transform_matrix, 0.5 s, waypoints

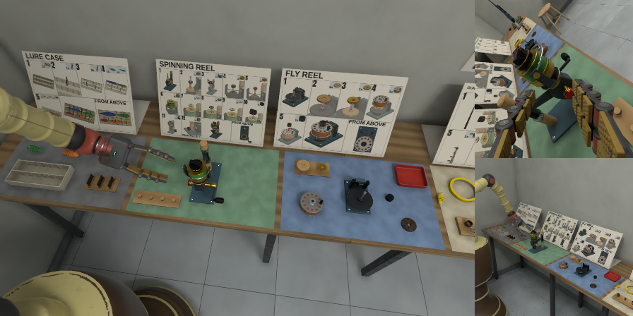R 445 -302 161, -29 -86 -42, -56 51 -65, 54. Base. Camera -58 -470 932, 54 -7 -84, -17 -99 -2
matrix: -0.775 -0.562 -0.290 0.445 -0.048 0.510 -0.859 -0.302 0.631 -0.651 -0.422 0.161; gripper: 0.054
base: 0.000 0.000 0.000

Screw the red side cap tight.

matrix: -0.964 -0.047 -0.260 0.451 0.165 0.663 -0.731 -0.286 0.207 -0.748 -0.631 0.237; gripper: 0.096
